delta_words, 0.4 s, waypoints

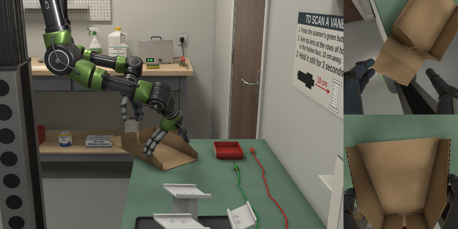R -13 534 1366, -12 98 16, -77 0 -63, 126, tips 0 -97 131, 12 94 133, -12 96 133. L -167 484 1595, 11 94 -32, -39 -25 -89, 109, tips 0 63 146, 12 -63 147, -12 -63 147. Base. Camera 1397, 0 28 96, 100 0 0

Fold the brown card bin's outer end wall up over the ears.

R left 1 down 4 away 1 tipaway 0t500501501i500499501m500499501 L left 52 down 47 away 55 tipnear 13 ccw 23 tipleft 8 close 25t500486500i500513500m500513500 B500500500
